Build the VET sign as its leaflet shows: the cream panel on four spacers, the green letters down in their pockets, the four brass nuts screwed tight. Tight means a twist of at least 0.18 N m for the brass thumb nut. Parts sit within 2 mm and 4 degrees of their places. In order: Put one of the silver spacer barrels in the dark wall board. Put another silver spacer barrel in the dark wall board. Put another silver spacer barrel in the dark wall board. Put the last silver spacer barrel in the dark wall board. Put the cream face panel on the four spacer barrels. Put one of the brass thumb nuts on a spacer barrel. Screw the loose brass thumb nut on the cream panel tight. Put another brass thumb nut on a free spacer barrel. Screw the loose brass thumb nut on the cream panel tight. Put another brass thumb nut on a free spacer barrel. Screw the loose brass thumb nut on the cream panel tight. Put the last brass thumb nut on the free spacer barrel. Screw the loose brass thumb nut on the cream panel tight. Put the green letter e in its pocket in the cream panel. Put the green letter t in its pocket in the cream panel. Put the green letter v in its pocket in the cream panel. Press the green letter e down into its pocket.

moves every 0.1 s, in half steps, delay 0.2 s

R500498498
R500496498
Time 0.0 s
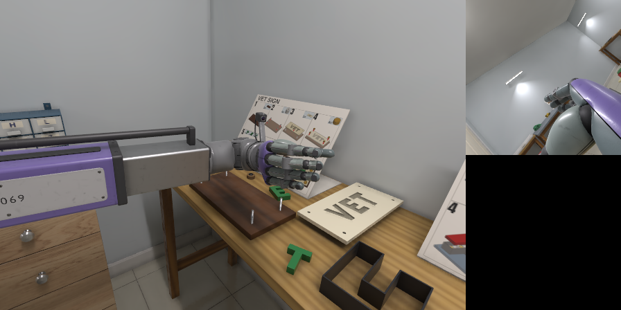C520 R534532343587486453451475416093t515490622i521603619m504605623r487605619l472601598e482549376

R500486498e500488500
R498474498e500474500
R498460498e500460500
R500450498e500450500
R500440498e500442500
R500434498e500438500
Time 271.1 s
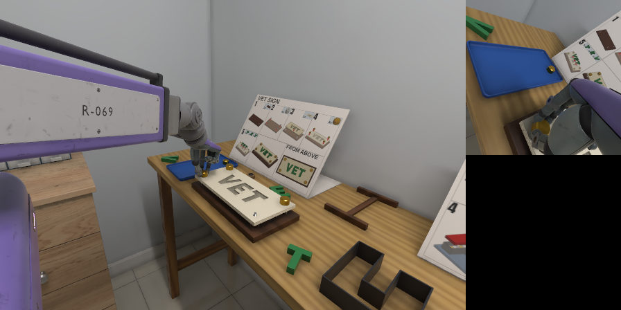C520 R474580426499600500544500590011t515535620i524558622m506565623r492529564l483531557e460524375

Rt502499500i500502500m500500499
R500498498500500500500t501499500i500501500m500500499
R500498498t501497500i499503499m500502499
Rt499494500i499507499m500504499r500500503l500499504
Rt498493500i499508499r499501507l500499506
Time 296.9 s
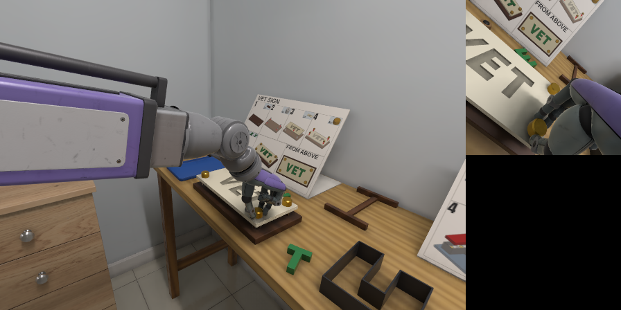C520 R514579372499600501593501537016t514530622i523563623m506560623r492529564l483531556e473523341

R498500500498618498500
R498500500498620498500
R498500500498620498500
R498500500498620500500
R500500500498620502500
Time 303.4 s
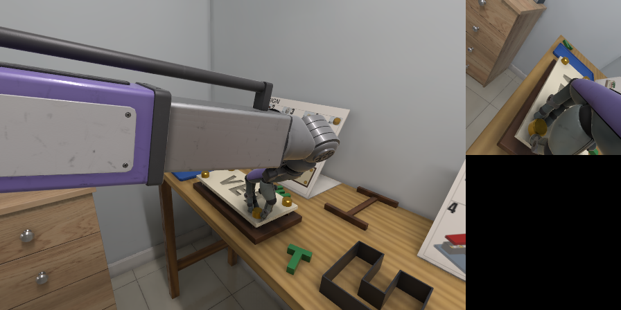C520 R514579373500600499469500595017t514530622i524563623m506563622r492528566l483531558e508524336

R498498498500624498500r500500497
R498498498502622498500
R498496498502614498500
R498496498501606496500
R500498500499602496500
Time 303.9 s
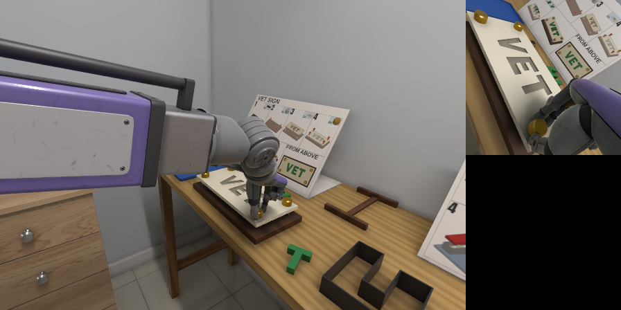C520 R514579373499600500557501582017t514531622i524563623m506563622r492528564l483531556e482523332

R500498500500604498500
R500498500498608498500
R500498500498616498500
R500498500498620498500
R500498500498626498500
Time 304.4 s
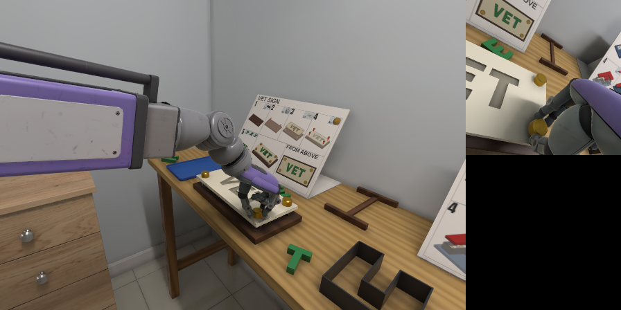C520 R514579373499600502600501497017t514531622i524563623m506563622r492528564l483531556e471523348

R502498500496626499500
R502498500496626501500
R502498500496616501500
R502496500496598501500
R502496498496570501500t503511497i499494499m500496499
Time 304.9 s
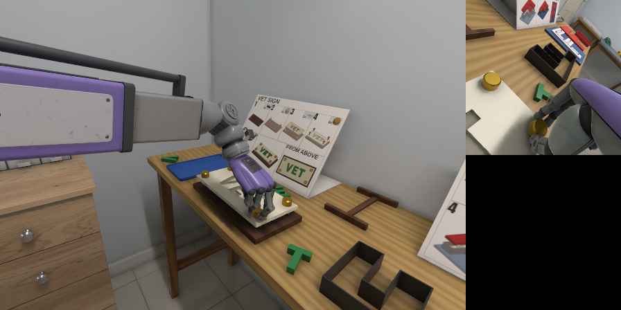C520 R514579373501600502557501418017t513530622i524563623m506563622r492528564l483531556e480524373

R502496498498538502500t501502500i500499500m500499500r500500499
Rt500499500i500501500m500501500r500500501
Rr499500500
Rt501500499i500501500m500501499r500500499
R500498498t501500499i500501500r500500499
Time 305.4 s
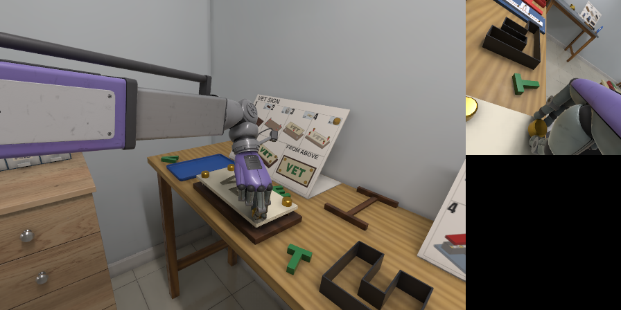C520 R514579373500600501527501404021t513528623i524564623m505564623r492528565l483531556e487524379

Rt501496500i500505500m500504500
Rt502494500i499508500m500507500r500501504l500500502
Rt502496500i499506500r500501506l500499506
Rt501499500i500503500m501503500l500500510
R500498498500490500500r499502509l500500510
R500498498500466500500i500499500l500501504
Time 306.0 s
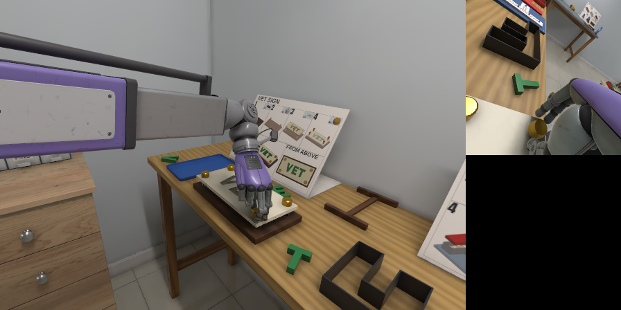C520 R514579373500600500527500404033t515523622i524571623m506571622r492529570l483531562e487524379

R500498498500436500500l500501502
R500498498500406500500r500501502l500501502
R499498496502386498500l500501504
R499498496502376498500
R499498496502374498500
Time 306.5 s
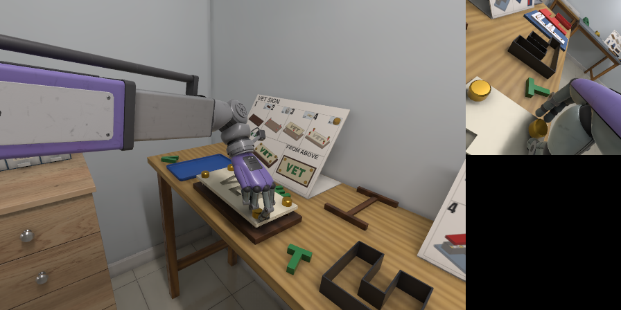C520 R514579373499600500576501435032t515524622i524570623m506571622r491531577l482532568e476524369

R499498496502374500500
R499496496502378500500
R499496496504384497500
R502496498504392497500
R502498498504396499500
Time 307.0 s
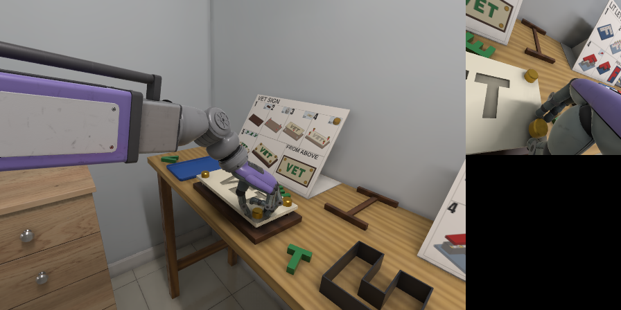C520 R514579373499600499597501523032t515524622i524570623m506571622r492532578l482532570e472523343

R502498498502400500500
R502498498502396500500
R502496498502386502500
R504496499504378501500
R504496499505374503500
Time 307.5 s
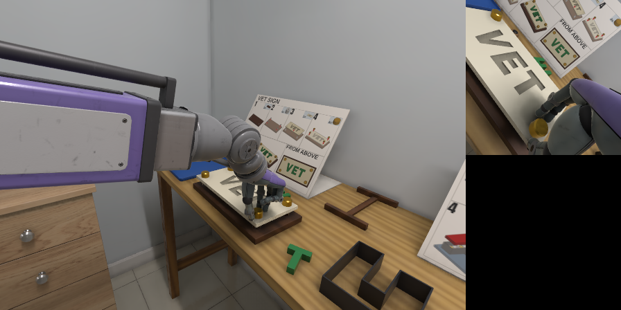C520 R513579373501600498535502594032t515524622i524570623m506571622r492532578l482532570e487523332

R502498500502374502500
R502498498500372502500
R502498498500372502500
R502498498499374504500
R500496500498384502500
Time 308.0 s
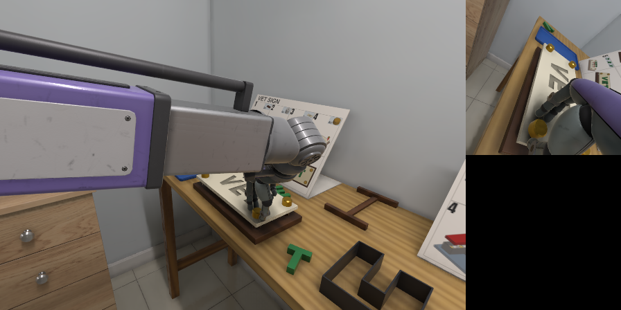C520 R514579373502600500444501583032t515524622i524570623m506571622r492532578l482532570e513524340

R502496500498402502500
R500496500498434502500t500504500i500495500m500498501
R500498498498466502500t500505500i500493500m500496501
Rt500505500i500492499m500495500
Rt500505500i500493499m500494500
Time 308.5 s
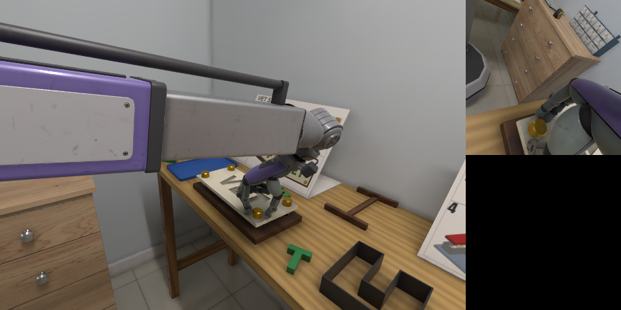C520 R514579373500600501401500517026t515527622i524567623m506569623r492532578l482532570e522525357

Rt500500499i500498500m500494500
Ri500499500m500495500
Rt500503499i499498500m500498499
Rt501511498i499494499m500496498r500499498l500500499
Rt502516496i499492498m499494497r500499496l501499496
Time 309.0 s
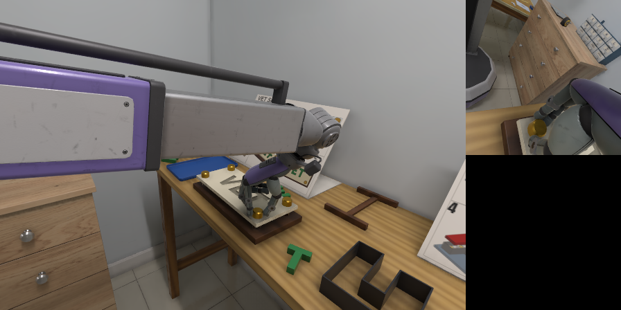C520 R514579373500600500401500516020t515529622i524564623m507564623r492531578l482532569e522525357

hold
Ri499492498m500493497r500499496l502499496
R500498498500502500500r500499496l501500496
R500498498500522500500r500499496l501500496
R500498498500550500500r500499496l501499496
R500498498500584500500r500499496l501500496
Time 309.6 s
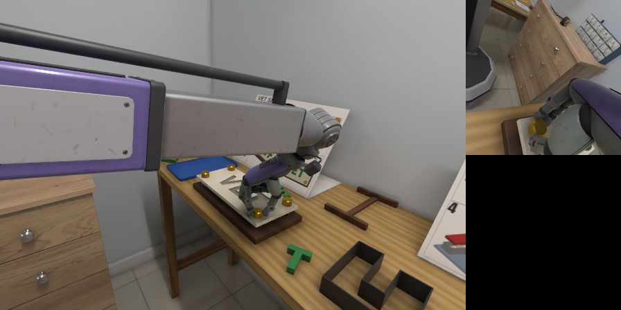C520 R514579373500600500402500521018t515530622i524564623m507563623r492530572l483531563e522525356

R499498496500608500500i498491498r500499496
R499498496502622500500t502516495i498490498m499493497r500499496l500500498
R499498496502626500500t502518494m499492497r500499496l500500498
R500496498502626498500t503519494i498489498m499491497r500500496
R500498498502626498500
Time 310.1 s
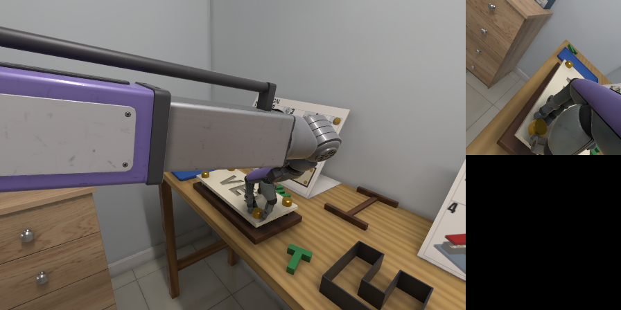C520 R514579373499600499462500592018t514530622i524563623m506563623r492528567l484531557e510524337

R500498498502628498500r500500497
R500498498502626498500
R500498498502618498500
R500496498502606498500
R500498498500602498500
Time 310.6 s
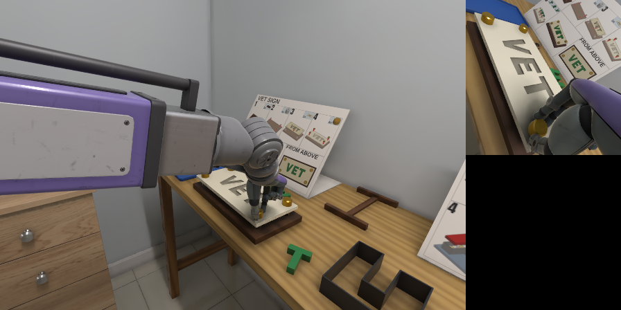C520 R514579373499600500552501585017t514530622i524562623m506562623r492528565l484531556e484524332

R498498498500602498500
R498498498497606496500
R500498500497612496500
R500498500498622498500
R500498498500626498500
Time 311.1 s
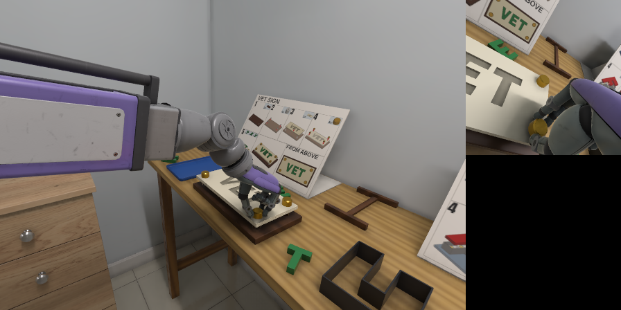C520 R514579373499600501599501514017t514530622i524562623m506562623r492528565l484531556e471524347

R500496498498628498500
R500496500498626500500t504519493r500501498
R500498500498622500500
R500496498498606500500
R502496500496582503500t503514495i498492498m500494497
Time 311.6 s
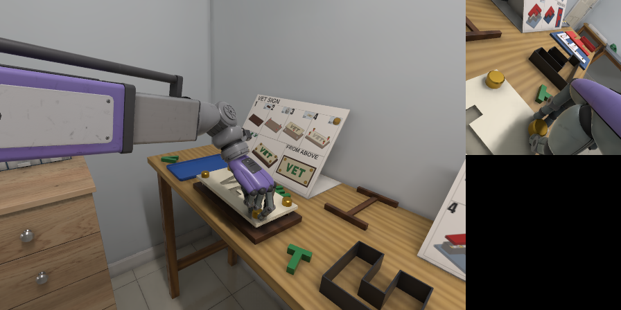C520 R514579373501600502562501421017t514530622i524562623m506562623r492529564l484531556e478524372

R502496500498546502500t501505498i499497499m500498499r499500500
R500496498498520502500t500499500i500501500m500501500r500499500l501500500
R500496498l501500500
Rt501500500i500501500m500501500l500500499
Rt501500500i500501500l499500500
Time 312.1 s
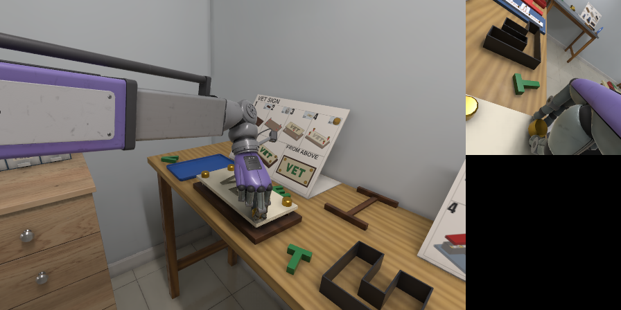C520 R514579373500600500527500404021t513528622i525564623m506564623r492528565l484531556e487525379

Rt501497500i500503500m500503500r500501500
R500498498t501494500i499508500m500507500r500500503l500501504
Ri499507500r499502506l500500505
Rt501498500i499504500m500504500r499502507l500501510
Rr499501505l500500505
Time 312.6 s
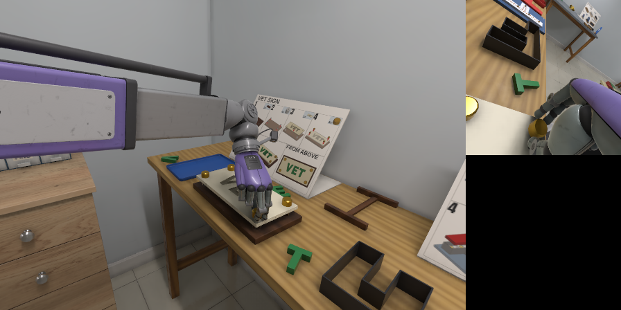C520 R514579373500600500527500404032t514524622i524571623m506570623r492528567l483531559e487525379

Rt500502500i500499500m500499500r500501503l499501508
R500498498500496500500r500501503
R500498498500474500500r500501503l500501506
R500498498502446500500r499501503
R499498496502414500500r500500502
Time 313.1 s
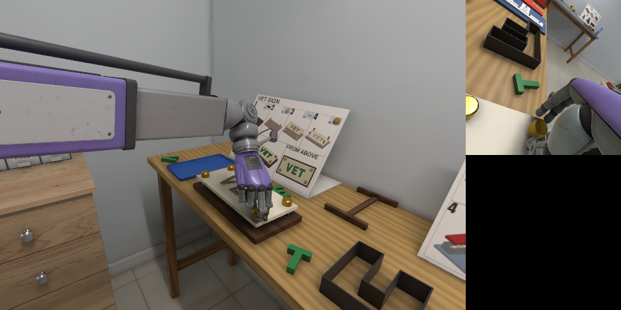C520 R514579373500600500537500407031t515525622i524571623m506570623r492531576l482532569e486525378

R499498496502390500500
R499498496500378498500r500500501
R499498496502374498500
R499498496502372498500
R499498496502374500500
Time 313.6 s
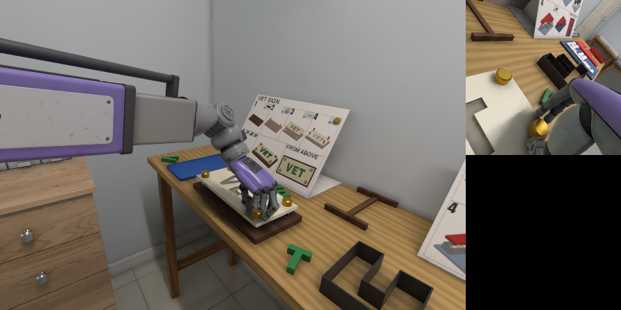C520 R514579373499600500597501475031t515525622i524571623m506570623r491531578l482532570e472524360

R500496498502382498500
R502496498504390497500
R501496496504394499500
R503498495504398499500
R504498497504396499500
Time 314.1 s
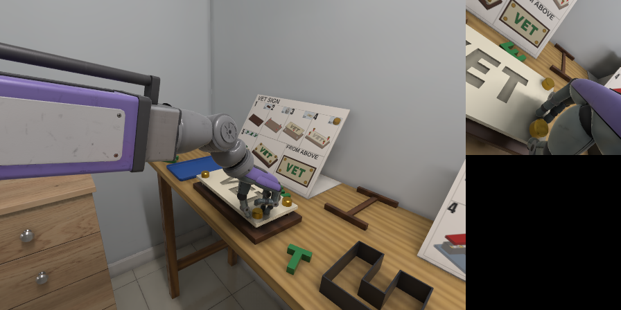C520 R513579373500600499576501565031t515525622i524571623m506570623r491531578l482532570e475523338

R502498498502390502500
R502498498502380502500
R502496500502374502500
R502496500502372502500
R502496500500372502500
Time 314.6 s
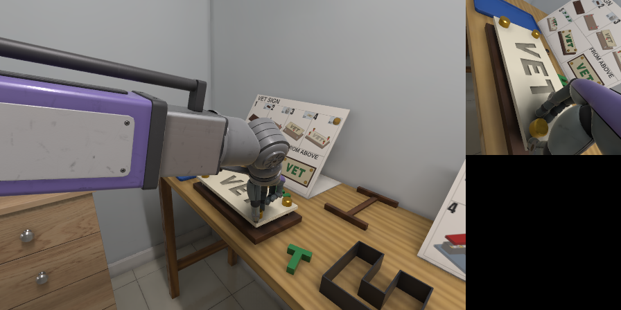C520 R514579373501600499490501599031t515525622i524571623m506570623r491531578l482532570e496524332

R502498498501374504500
R502498498501374504500
R502498500498378502500
R502496500498396502500
R500496500498424502500t500503500i500497500m501497500
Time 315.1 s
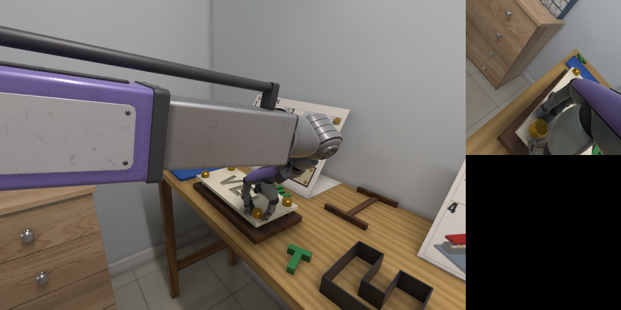C520 R514579373501600501413501549031t515525622i524571623m506570623r491531578l482532570e519525348

R500498498498456502500t500506500i500494500m501494500
Ri500494500
Rt500506500i500493500m500494500
Rt500501500i500493499
Rt501505498i499497499m499497498r500500499
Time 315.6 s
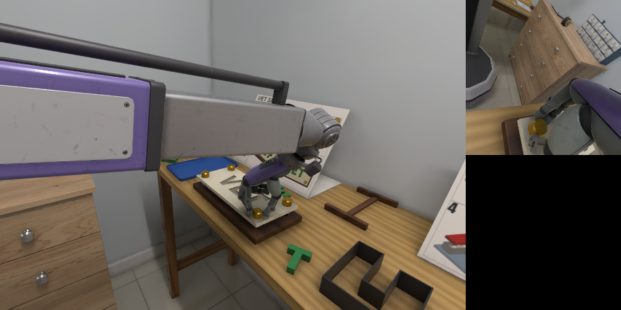C520 R514579373500600500401500516021t515529623i524565623m507565624r491531578l482532570e522525357

Rt501512496i499495499m499494497r500499496l501500498
Rt502519493i498492498m499491496l501499496
Rt502517494m500492497r500499496l502499496
Ri499491498r500499496l502499496
Rm500491497r500499496l502500496
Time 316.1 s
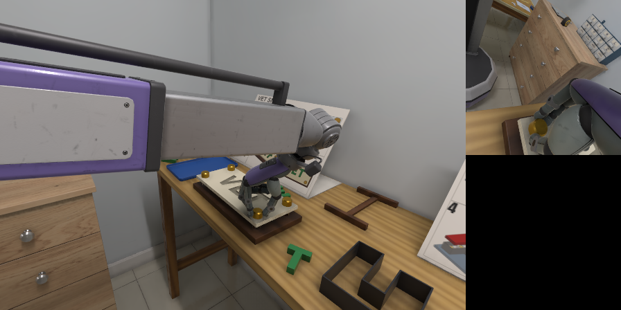C520 R514579373500600500401500516018t515531622i524563623m506564623r492530574l483531566e522525357

Rr500499496l501499496
Rt502517494i498491498r500499496l501499496
Rr500499496l500500497
R500496498500516500500t502518493r500499496
R500496498500542500500r500499496l500500498
R500496498500574500500i498490498r500500496l500501498
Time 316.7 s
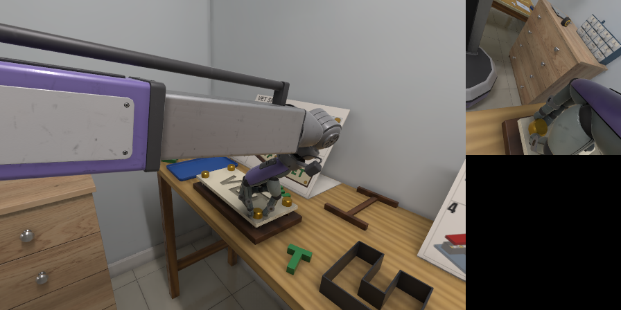C520 R514579373500600500402500519018t515531622i524563623m506564623r492529569l483530560e522525357

R498496498502600500500
R498496498502618500500
R500496498502624500500r500500497l501500500
R500496498502626500500
R500496498502624498500
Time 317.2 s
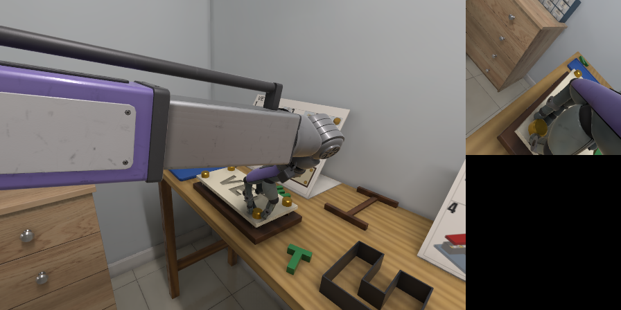C520 R514579373500600500438500579018t515530622i524563623m506563623r492529566l483531557e511525338

R500498498500626498500
R500498498500626498500
R500496498500620498500
R500496498501612496500
R500498498499606496500
